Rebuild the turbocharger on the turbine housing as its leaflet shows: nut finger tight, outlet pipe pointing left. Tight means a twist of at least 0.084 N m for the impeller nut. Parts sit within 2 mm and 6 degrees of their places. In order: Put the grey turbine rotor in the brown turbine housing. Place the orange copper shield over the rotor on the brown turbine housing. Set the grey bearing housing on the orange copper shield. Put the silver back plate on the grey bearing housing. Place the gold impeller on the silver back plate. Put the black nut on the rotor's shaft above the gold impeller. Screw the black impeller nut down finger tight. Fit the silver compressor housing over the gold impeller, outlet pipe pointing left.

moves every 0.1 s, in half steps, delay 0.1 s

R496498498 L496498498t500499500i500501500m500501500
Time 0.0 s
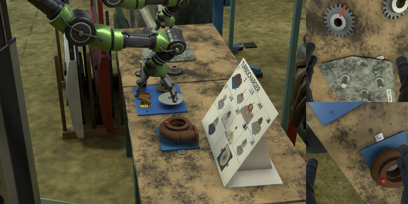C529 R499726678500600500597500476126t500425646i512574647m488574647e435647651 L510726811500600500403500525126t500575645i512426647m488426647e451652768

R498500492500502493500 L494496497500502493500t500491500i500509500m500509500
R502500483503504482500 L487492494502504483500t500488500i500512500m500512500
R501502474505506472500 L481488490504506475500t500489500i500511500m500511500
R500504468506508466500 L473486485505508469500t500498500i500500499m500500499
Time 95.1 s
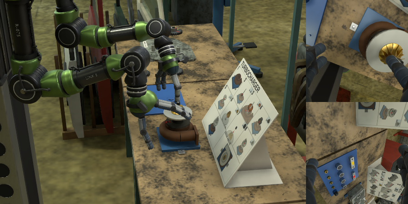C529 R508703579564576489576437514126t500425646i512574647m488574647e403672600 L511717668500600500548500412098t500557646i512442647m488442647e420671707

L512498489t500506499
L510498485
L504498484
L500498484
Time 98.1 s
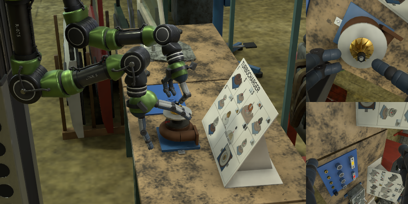C529 R508703579564576489576437514126t500425646i512574647m488574647e403672600 L517717653497600506552507415041t500529630i512471631m488471631e430669701

L504498491504496502500t500495500i500505500m500505500
L500500496t500496500i500505500m500505500
L499498498t500498499i500501499m500502499
Lt500492496i500506498m500506498
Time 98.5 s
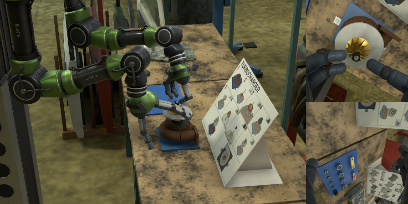C529 R508703579564576489576437514126t500425646i512574647m488574647e402672600 L517717651495600508554509416027t500522629i512478631m488478631e433669699

Lt500498499i500502499m500502499
Lt500494498i500505499m500505499
Lt500503502i500499501m500499501
L498500501t500503502
L497506499
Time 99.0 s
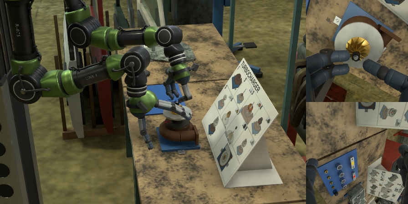C529 R508703579564576489576437514126t500425646i512574647m488574647e402672600 L517717651495600508554509416020t500518628i512481630m488482630e433668699

L496512500499502498500
L494518501
L495520503
L495516503
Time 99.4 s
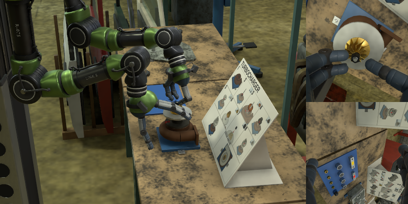C529 R508703579564576490576437514126t500425646i512574647m488574647e402672600 L517719651496600508553509416023t500521629i512480630m488480630e432669699

L497512502t500495500i500504500m500505500
hold
Li500505500m500505500
Lt500495500i500504500m500505500
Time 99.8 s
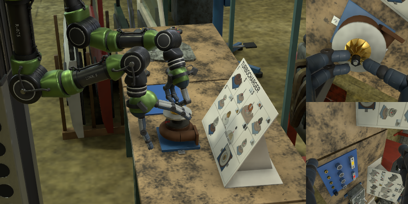C529 R508703579564576489576437514126t500425646i512574647m488574647e402672600 L517721651496600508553509416016t500517629i512483630m488484630e432669699

Lt500495500i500504500m500505500
Li500504500m500505500
Lt500495500i500504500m500505500
Lt500501500i500504500m500505500
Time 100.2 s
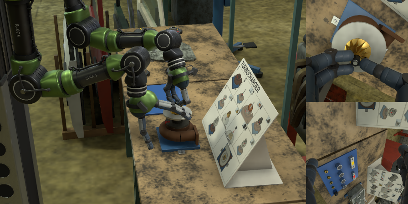C529 R508703579564576490576437514126t500425646i512574647m488574647e402672600 L517721651496600508553509416006t500512629i512487630m488489630e432669699

Lt500501500i500502500m500505500
Lt500499500i500499500m500500499
Lt500492496i500503498m500502498
L498500501500506500500t500488493i500507496m500505496
L498500501500514500500t500488492i500508496m500507496
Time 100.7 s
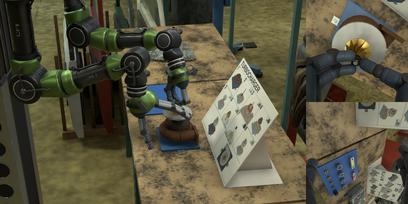C529 R508703579564576489576437514126t500425646i512574647m488574647e402672600 L517721651496600508553509416003t500511630i512489630m488492630e432669699

L497500502500524500500t500489492i500509495m500507496
L497500502500534500500t500488492i500510494m500507496
L497500502500542500500t500488492i500511494m500507496
L497500502498546501500
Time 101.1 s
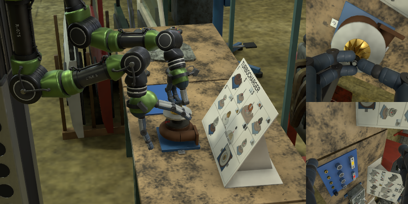C529 R508703578564576490576437514126t500425646i512574647m488574647e402672600 L517721651497600509544509411000t500509628i512489630m488494629e433669699

L497500502498548501500
L498500504498548501500
L498502504500548500500
L498504504500546500500t500493496i500514490m500503499
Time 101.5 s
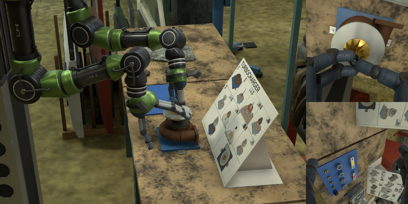C529 R508703579564576490576437514126t500425646i512574647m488574647e402672600 L517721651498600509523509403000t500506626i512489631m488496628e435668698

L498504504500546500500
L498504504498546501500
L498504504500548500500
L498504504500548500500
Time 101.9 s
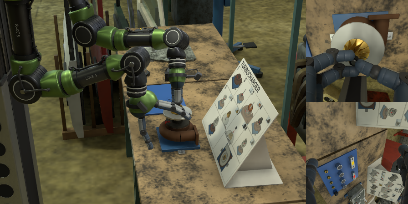C529 R508703579564576490576437514126t500425646i512574647m488574647e402672600 L517721651501600509494509401000t500506625i512488631m488498627e438667698

L498504504500540500500t500493497i500515489m500501500
L498504504500530500500
L498504504501522502500
L499500503500494500500
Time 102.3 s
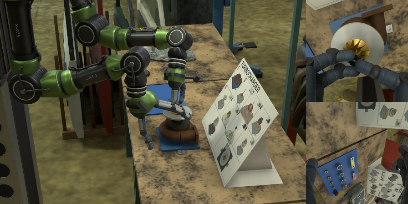C529 R508703578564576490576437514126t500425646i512574647m488574647e403672600 L517721651503600508472509404000t500506626i512488631m488498627e441666697

hold
Lt500493498i500516488m500500501
L498500501
hold
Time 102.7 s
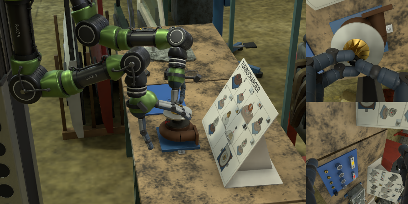C529 R508703579564576490576437514126t500425646i512574647m488574647e403672600 L517721651503600509474509404000t500506626i512488631m488498627e440666697

Lt500494497i500516486
L499500503t500497498i500510493
L498496504t500499500i500501500
L498490504t500501500i500499500m500499500
L497482502t500503500i500497500m500497500
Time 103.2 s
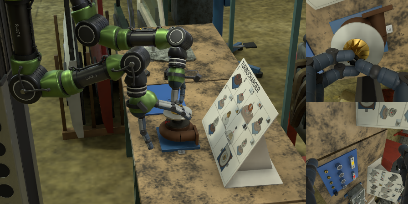C529 R508703579564576490576437514126t500425646i512574647m488574647e403672600 L517721651503600508475509404000t500506626i512488632m488498628e440666697

L498474501t500501500i500499500m500499500
L497470499t500507501i500494500m500490501
L497472499t500513502i500491499m500484502
L498480501t500512502i500493499m500485502
